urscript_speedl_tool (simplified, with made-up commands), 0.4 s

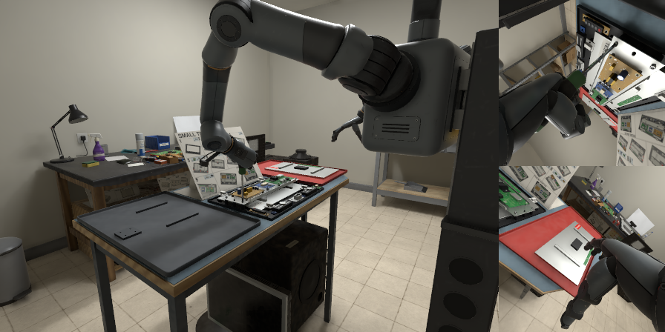R 504 186 1373, 0 100 0, -83 0 55, 96, tips 17 -26 116, 31 121 114, 6 122 115, -20 122 111. L -17 201 980, 5 26 96, -88 -45 17, 0, tips 23 -35 94, 25 -44 67, 6 -40 66, -13 -36 58. Base. Camera 370, 0 22 98, 100 1 0

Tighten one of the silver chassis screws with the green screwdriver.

right: speedl(in_tool([0.000, 0.000, 0.000, 0.00, 0.00, 0.00]), a=5)
right: rq_move(0)
right: set_thumb([0.000, 0.000, 0.000])
right: set_index([0.000, 0.000, 0.000])
right: set_middle([0.000, 0.000, 0.000])
right: set_ring([0.000, 0.000, 0.000])
left: speedl(in_tool([-0.018, -0.041, -0.008, 0.61, -0.33, 0.19]), a=5)
left: rq_move(255)
left: set_thumb([0.000, 0.000, 0.000])
left: set_index([0.000, 0.000, 0.000])
left: set_middle([0.000, 0.000, 0.000])
left: set_ring([0.000, 0.000, 0.000])
set_base([0.000, 0.000, 0.000])
